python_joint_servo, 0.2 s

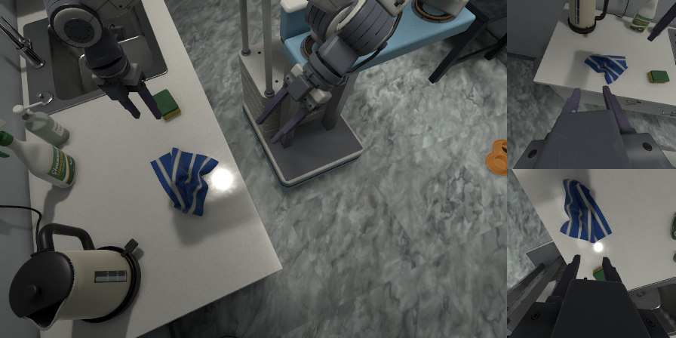R joints 86 35 74 0 71 -59, 316 -689 1138, 0 0 -100, -46 -89 -1, 42. L joints -66 39 74 31 30 -29, 489 -451 1161, 1 -67 -74, -96 -21 18, 42. Torso joints 795. Camera 754 -575 1630, -38 11 -92, 39 92 -5
right.servo_j([1.502, 0.618, 1.283, 0.004, 1.245, -1.023])
right.gripper.move(0.042)
left.servo_j([-1.158, 0.686, 1.300, 0.537, 0.529, -0.511])
left.gripper.move(0.042)
torso.move(0.795)

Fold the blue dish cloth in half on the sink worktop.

right.servo_j([1.515, 0.721, 1.087, 0.004, 1.337, -0.957])
right.gripper.move(0.039)
left.servo_j([-1.214, 0.829, 1.099, 0.671, 0.544, -0.750])
left.gripper.move(0.039)
